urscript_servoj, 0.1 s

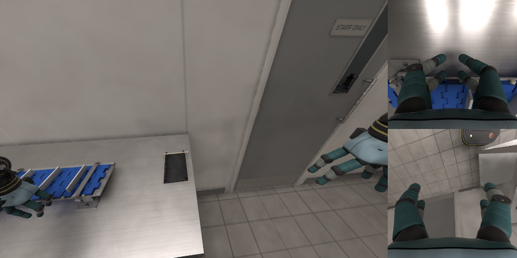R joints 111 75 -86 109 -76 112 127, 404 -348 278, 0 0 -100, 0 100 0, 112, tips 19 -66 131, 19 66 131, -19 66 131, -19 -66 131. L joints 111 112 -113 93 -97 87 87, 283 614 62, -1 -1 -100, -25 97 -1, 22, tips 19 19 131, 19 -19 131, -19 -19 131, -19 19 131. Torso joints 755. Base. Camera 140 14 574, 82 12 -56, 14 -99 0
servoj([1.9420, 1.3117, -1.4940, 1.8994, -1.3280, 1.9484, 2.2085]) # right
rq_move(0) # right
set_thumb([0.019, -0.066, 0.131]) # right
set_index([0.019, 0.066, 0.131]) # right
set_middle([-0.019, 0.066, 0.131]) # right
set_ring([-0.019, -0.066, 0.131]) # right
servoj([1.9319, 1.9496, -1.9754, 1.6187, -1.6961, 1.5243, 1.5198]) # left
rq_move(205) # left
set_thumb([0.019, 0.019, 0.131]) # left
set_index([0.019, -0.019, 0.131]) # left
set_middle([-0.019, -0.019, 0.131]) # left
set_ring([-0.019, 0.019, 0.131]) # left
set_torso([0.755])
set_base([0.000, 0.000, 0.0000])

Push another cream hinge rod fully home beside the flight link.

servoj([1.9345, 1.9058, -1.9921, 1.5774, -1.6832, 1.5022, 1.5209]) # left
set_index([0.019, -0.019, 0.132]) # left
set_middle([-0.019, -0.019, 0.132]) # left
